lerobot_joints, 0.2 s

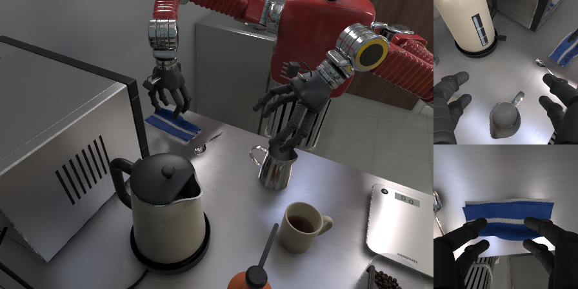R joints -52 137 55 81 -65 82 -54, 591 -325 78, 0 0 -100, -10 -100 0, 51, tips 18 -33 147, 18 34 146, -18 34 146, -18 -33 147. L joints 100 24 -69 79 -93 73 -87, 669 9 201, 39 -51 -77, -79 -61 0, 104, tips 18 60 147, 18 -60 147, -18 -60 147, -18 60 147. Torso joints 354. Camera 1174 105 609, -66 -30 -69, -45 89 4
{"right_j1.pos": -52.1, "right_j2.pos": 137.5, "right_j3.pos": 54.6, "right_j4.pos": 81.4, "right_j5.pos": -65.2, "right_j6.pos": 81.5, "right_j7.pos": -54.4, "right_grip.pos": 40, "right_thumb_x.pos": 18.4, "right_thumb_y.pos": -33.3, "right_thumb_z.pos": 146.7, "right_index_x.pos": 18.4, "right_index_y.pos": 33.7, "right_index_z.pos": 146.3, "right_middle_x.pos": -18.4, "right_middle_y.pos": 33.6, "right_middle_z.pos": 146.3, "right_ring_x.pos": -18.4, "right_ring_y.pos": -33.4, "right_ring_z.pos": 146.7, "left_j1.pos": 100.4, "left_j2.pos": 24.0, "left_j3.pos": -68.6, "left_j4.pos": 79.2, "left_j5.pos": -92.8, "left_j6.pos": 73.4, "left_j7.pos": -86.7, "left_grip.pos": 82, "left_thumb_x.pos": 18.4, "left_thumb_y.pos": 59.9, "left_thumb_z.pos": 146.8, "left_index_x.pos": 18.4, "left_index_y.pos": -59.9, "left_index_z.pos": 147.0, "left_middle_x.pos": -18.4, "left_middle_y.pos": -60.0, "left_middle_z.pos": 146.8, "left_ring_x.pos": -18.4, "left_ring_y.pos": 59.7, "left_ring_z.pos": 146.7, "t1.pos": 353.7}

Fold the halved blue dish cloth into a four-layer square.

{"right_j1.pos": -54.8, "right_j2.pos": 137.1, "right_j3.pos": 55.0, "right_j4.pos": 81.9, "right_j5.pos": -66.9, "right_j6.pos": 79.5, "right_j7.pos": -53.9, "right_grip.pos": 40, "right_thumb_x.pos": 18.4, "right_thumb_y.pos": -33.4, "right_thumb_z.pos": 146.7, "right_index_x.pos": 18.4, "right_index_y.pos": 33.3, "right_index_z.pos": 146.2, "right_middle_x.pos": -18.4, "right_middle_y.pos": 33.2, "right_middle_z.pos": 146.3, "right_ring_x.pos": -18.4, "right_ring_y.pos": -33.9, "right_ring_z.pos": 146.8, "left_j1.pos": 100.4, "left_j2.pos": 23.9, "left_j3.pos": -68.6, "left_j4.pos": 79.1, "left_j5.pos": -92.8, "left_j6.pos": 73.4, "left_j7.pos": -86.7, "left_grip.pos": 83, "left_thumb_x.pos": 18.4, "left_thumb_y.pos": 60.0, "left_thumb_z.pos": 146.8, "left_index_x.pos": 18.4, "left_index_y.pos": -60.2, "left_index_z.pos": 146.9, "left_middle_x.pos": -18.4, "left_middle_y.pos": -60.3, "left_middle_z.pos": 146.8, "left_ring_x.pos": -18.4, "left_ring_y.pos": 59.5, "left_ring_z.pos": 146.5, "t1.pos": 353.6}
